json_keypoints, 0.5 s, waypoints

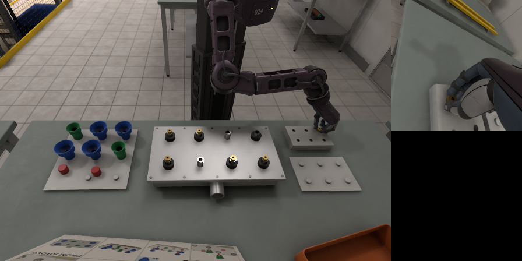R 505 -9 37, 1 0 -100, 91 41 1, 8, tips 13 28 105, 20 48 105, 5 49 106, -8 34 53, -17 33 47. Base. Camera 706 -670 583, -56 38 -74, 53 85 3
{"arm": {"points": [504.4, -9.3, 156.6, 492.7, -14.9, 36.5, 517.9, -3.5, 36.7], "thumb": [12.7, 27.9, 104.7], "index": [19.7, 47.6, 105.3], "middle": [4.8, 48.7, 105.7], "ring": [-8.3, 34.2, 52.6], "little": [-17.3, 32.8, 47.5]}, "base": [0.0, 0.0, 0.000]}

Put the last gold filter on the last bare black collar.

{"arm": {"points": [504.9, -10.1, 172.7, 496.8, -14.1, 52.6, 515.0, -5.8, 52.8], "thumb": [13.4, 37.8, 101.8], "index": [18.7, 42.8, 103.6], "middle": [4.7, 43.3, 103.6], "ring": [-8.2, 35.0, 48.0], "little": [-17.6, 33.8, 44.0]}, "base": [0.0, -0.2, 0.000]}
